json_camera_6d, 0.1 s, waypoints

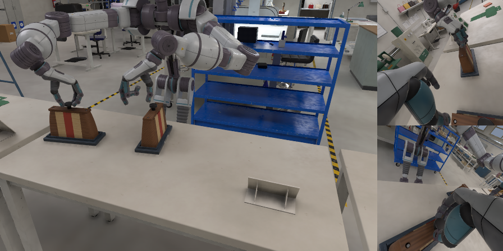R -539 -104 1207, -2 89 45, 89 -18 41, 26, tips 21 34 153, 34 80 154, 9 80 154. L -210 -105 1096, -1 90 44, 94 -15 32, 46, tips 21 -13 152, 22 -103 153, 9 -54 92. Base. Camera 627, 1 -90 -44
{"right": {"position": [-0.539, -0.104, 1.207], "rotation": [-0.452, -0.407, 0.793, 0.891, -0.182, 0.415], "gripper": 0.026, "thumb": [0.021, 0.034, 0.153], "index": [0.034, 0.080, 0.154], "middle": [0.009, 0.080, 0.154]}, "left": {"position": [-0.210, -0.105, 1.096], "rotation": [-0.353, -0.417, 0.838, 0.936, -0.146, 0.321], "gripper": 0.046, "thumb": [0.021, -0.013, 0.152], "index": [0.022, -0.103, 0.153], "middle": [0.009, -0.054, 0.092]}, "base": [0.000, 0.000, 0.000]}

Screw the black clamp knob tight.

{"right": {"position": [-0.538, -0.104, 1.207], "rotation": [-0.181, -0.434, 0.883, 0.984, -0.074, 0.165], "gripper": 0.011, "thumb": [0.024, 0.060, 0.144], "index": [0.032, 0.067, 0.150], "middle": [0.008, 0.066, 0.148]}, "left": {"position": [-0.211, -0.105, 1.098], "rotation": [-0.354, -0.419, 0.836, 0.935, -0.152, 0.320], "gripper": 0.046, "thumb": [0.021, -0.012, 0.152], "index": [0.022, -0.103, 0.153], "middle": [0.009, -0.054, 0.092]}, "base": [0.000, 0.000, 0.000]}
